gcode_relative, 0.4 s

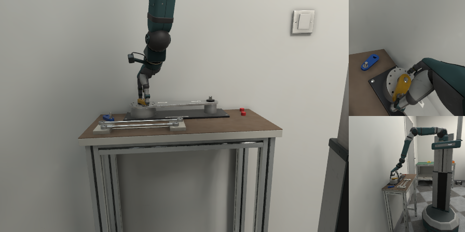R 465 -469 924, 6 4 -100, 55 -83 -1, 62, tips 16 -6 124, 15 99 126, 6 43 72. Base. Camera 154 378 1083, 22 -94 -25, -98 -22 -2

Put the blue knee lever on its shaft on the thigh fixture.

G91 G1 X12.7 Y4.9 Z17.3 A0.1 B-0.1 C1.1 S62.0
